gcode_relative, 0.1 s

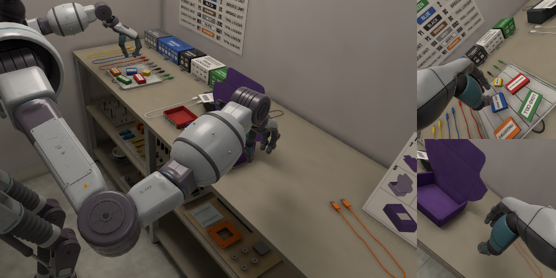R 635 -550 1031, 1 0 -100, 98 21 1, 60, tips 22 18 153, 29 98 155, 6 98 155. L 699 518 968, 1 0 -100, -95 31 -1, 19, tips 21 -38 154, 30 -78 155, 6 -78 155. Base. Camera -47 -1167 1697, 50 65 -57, 81 -58 6

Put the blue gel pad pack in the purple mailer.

T2 G91 G1 X0.3 Y0.0 Z-14.4 A0.0 B0.0 C-1.5 S38.9
T2 M100 (thumb) 0.0 3.9 0.0
T2 M100 (index) 0.0 -3.5 0.0
T2 M100 (middle) 0.0 -3.8 0.0
